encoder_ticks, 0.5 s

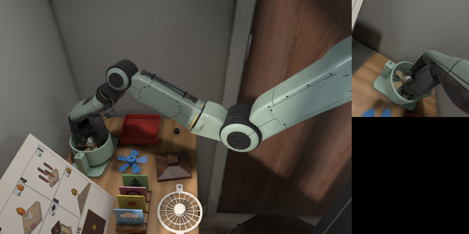R joints 18 33 78 11 -74 -12, 764 -163 834, 3 5 -100, 100 -9 2, 15, tips 19 32 148, 20 80 150, 8 52 89, -13 49 80. Torso joints 581. Base. Camera 468 411 1426, 3 -76 -65, -100 -4 0
2255,2418,2940,2170,1205,1913,15,19,32,148,20,80,150,8,52,89,-13,49,80,581,0,0,2048

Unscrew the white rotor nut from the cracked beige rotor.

2161,2424,2939,1847,1147,2420,15,19,32,149,20,81,150,8,52,90,-13,49,79,581,0,0,2048
